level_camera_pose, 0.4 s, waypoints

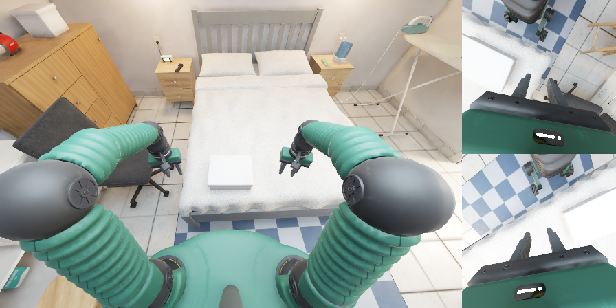R 249 609 334, 0 100 0, -97 0 24, 40. L -253 611 332, 0 100 0, -97 0 -25, 41. Base. Head 0 54. Camera 1502, 0 81 58, 100 0 0
R562652334500600500403500524040 L437653333500600500403500475041 B500500500 E500500

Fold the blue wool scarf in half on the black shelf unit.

R562642334 L437643333
